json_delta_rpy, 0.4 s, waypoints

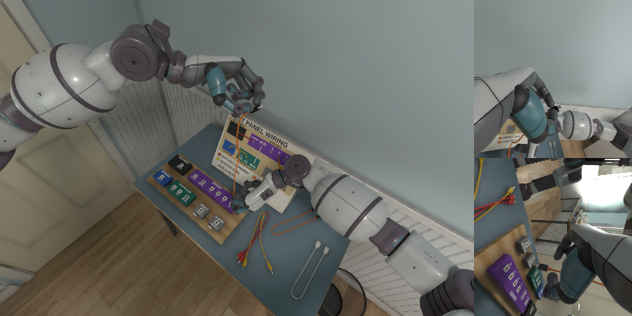R 611 -77 188, 33 71 -62, -93 37 -7, 18, tips 24 32 134, 26 85 135, 9 54 93. L 610 -103 598, -39 -75 -53, -88 47 0, 1, tips 26 -42 134, 27 -71 137, 9 -56 78. Base. Camera 233 -125 910, 60 9 -80, 18 -98 3

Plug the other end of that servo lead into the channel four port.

{"right": {"position": {"x": -0.9, "y": 12.8, "z": -13.7}, "rotation": {"roll": -1.3, "pitch": 0.8, "yaw": 5.5}, "thumb": {"thumb_x": 0.0, "thumb_y": -0.6, "thumb_z": 0.1}, "index": {"index_x": -0.1, "index_y": -0.7, "index_z": 0.2}, "middle": {"middle_x": 0.0, "middle_y": 0.0, "middle_z": 0.1}}, "left": {"position": {"x": -0.2, "y": 0.0, "z": -0.6}, "grip": 0.00, "thumb": {"thumb_x": 1.1, "thumb_y": -10.7, "thumb_z": -5.9}, "index": {"index_x": 2.2, "index_y": 10.7, "index_z": -5.7}, "middle": {"middle_x": 0.0, "middle_y": 0.0, "middle_z": -0.7}}, "base": {"forward": -0.1, "left": 0.0, "turn_left": 0.0}}
